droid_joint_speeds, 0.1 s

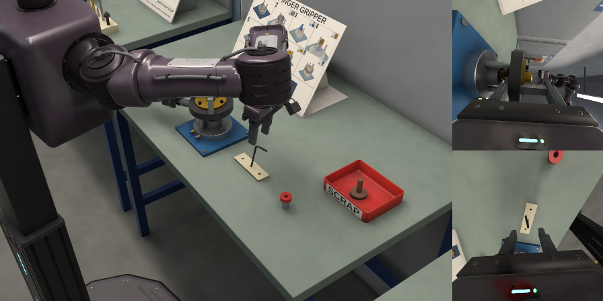R joints 109 63 -120 111 -69 10 -140, 433 -265 128, -2 15 -99, -99 -14 0, 45. L joints 63 50 -119 102 36 22 -29, 451 -1 127, 33 -94 0, 0 0 100, 68. Torso joints 823. Base. Camera -347 -1036 963, 51 59 -63, 73 -68 -4

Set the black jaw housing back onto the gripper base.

[0.00, 0.00, 0.00, 0.00, 0.00, 0.00, 0.00, 0.59, -0.04, -0.03, 0.00, -0.05, 0.02, 0.02, -0.01, 0.75, 0.000, 0.000, 0.000, 0.00]
